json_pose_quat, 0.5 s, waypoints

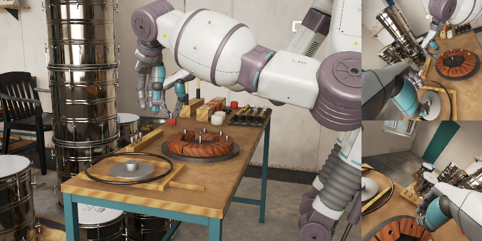R 570 132 138, 1 0 -100, 100 2 1, 4, tips 22 44 153, 34 67 154, 9 69 155. L 520 401 215, 0 -1 -100, -64 76 0, 50, tips 21 -23 153, 29 -93 154, 6 -93 154. Camera 103 1283 390, 34 -91 -22, -94 -35 1
{"right": {"position": [0.570, 0.132, 0.138], "rotation": [0.002, 0.699, 0.715, 0.003], "gripper": 0.004, "thumb": [0.022, 0.044, 0.153], "index": [0.034, 0.067, 0.154], "middle": [0.009, 0.069, 0.155]}, "left": {"position": [0.520, 0.401, 0.215], "rotation": [0.002, 0.343, -0.939, 0.002], "gripper": 0.050, "thumb": [0.021, -0.023, 0.153], "index": [0.029, -0.093, 0.154], "middle": [0.006, -0.093, 0.154]}}

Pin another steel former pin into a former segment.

{"right": {"position": [0.403, 0.147, 0.123], "rotation": [0.001, 0.699, 0.715, 0.000], "gripper": 0.000, "thumb": [0.023, 0.056, 0.149], "index": [0.033, 0.063, 0.153], "middle": [0.009, 0.062, 0.151]}, "left": {"thumb": [0.022, -0.023, 0.153], "index": [0.029, -0.092, 0.154], "middle": [0.005, -0.094, 0.154]}}
